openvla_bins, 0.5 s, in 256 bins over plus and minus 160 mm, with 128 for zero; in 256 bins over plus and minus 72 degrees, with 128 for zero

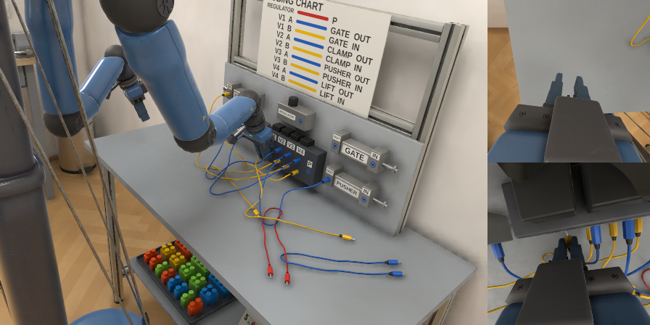R 69 -25 1384, 25 69 68, 64 41 -65, 12. L -351 -165 1452, 23 76 60, 48 45 -75, 25. Base. Camera 702, 8 -88 -48

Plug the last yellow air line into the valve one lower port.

135 126 134 128 128 128 0 128 128 128 128 128 128 69 128 128 128
